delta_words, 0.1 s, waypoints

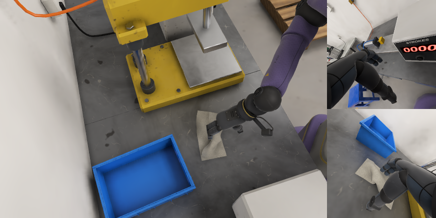R 111 823 325, -2 100 1, -100 -2 -8, 83, tips 17 -10 104, 26 89 107, 7 89 107. L 460 642 51, 4 100 7, 48 -8 88, 83, tips 17 11 104, 26 -92 107, 7 -92 107. Camera 868, -10 89 45, 99 11 0

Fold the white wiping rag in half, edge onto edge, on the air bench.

R left 1 up 12 tipright 1 close 1t500497499i500504499m500504499 L right 0 tipaway 0
